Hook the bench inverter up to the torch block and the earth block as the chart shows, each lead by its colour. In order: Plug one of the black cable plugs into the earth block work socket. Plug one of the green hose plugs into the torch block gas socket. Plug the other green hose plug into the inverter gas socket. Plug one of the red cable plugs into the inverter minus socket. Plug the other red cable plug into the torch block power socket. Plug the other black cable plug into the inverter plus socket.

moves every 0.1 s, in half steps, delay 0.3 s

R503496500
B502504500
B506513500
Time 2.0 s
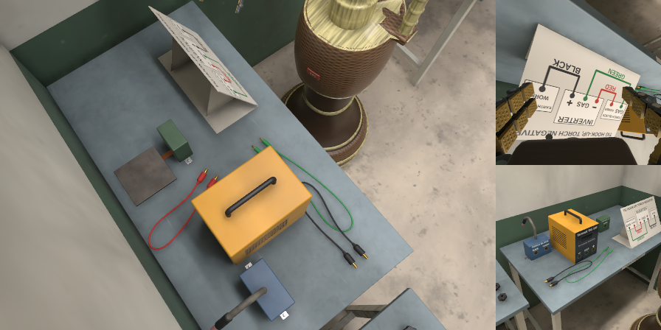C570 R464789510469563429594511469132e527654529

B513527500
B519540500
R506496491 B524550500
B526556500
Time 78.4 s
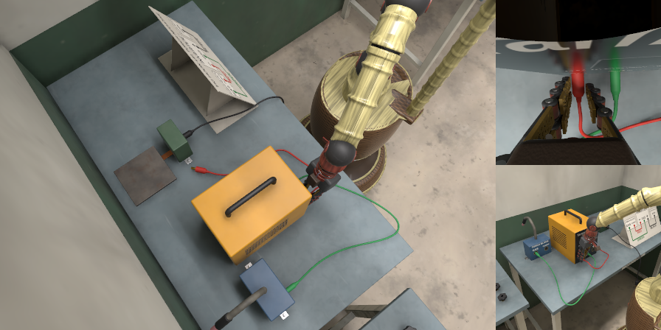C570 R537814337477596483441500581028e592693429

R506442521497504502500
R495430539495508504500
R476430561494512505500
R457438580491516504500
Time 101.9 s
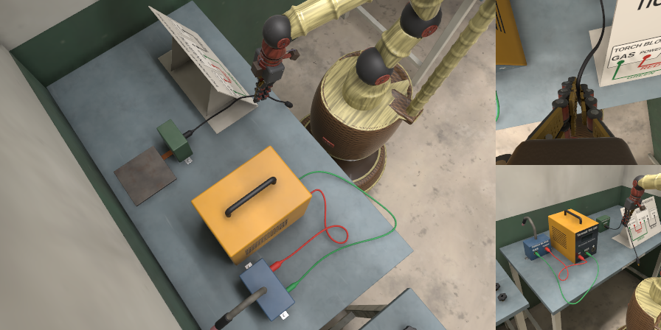C570 R497773407482598491455499589004e606686448

R444452452496500508500
R442458453494502509500
R441462455494502509500
R441466459494502509500
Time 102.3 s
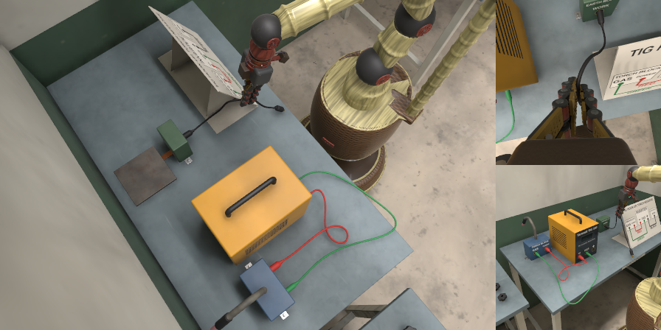C570 R487763398478597489456500590004e597685445

R446472465496502508500
R454480469496502508500
R466484478
R475488484496500505500
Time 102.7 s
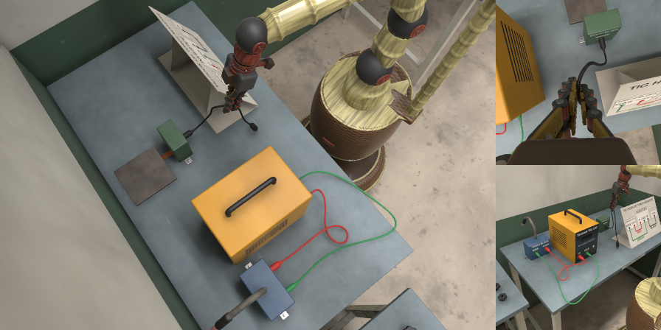C570 R476757390473595487457500590004e590685442

hold
R498494497
R503494500
hold
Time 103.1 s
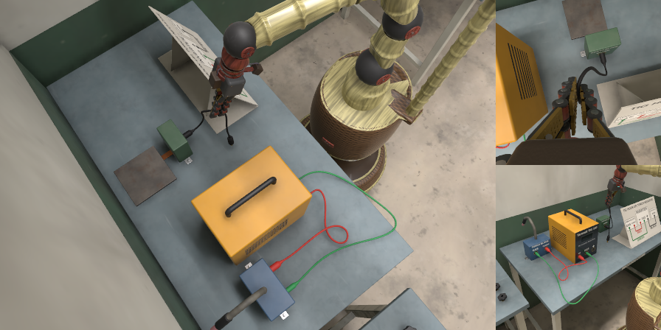C570 R468754385470594486458500591004e584686439

hold
hold
hold
R504494502
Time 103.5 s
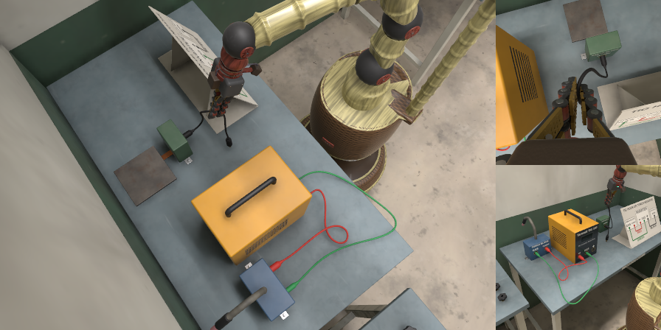C570 R467754385469594485458501591004e584686439

hold
hold
hold
R503496500
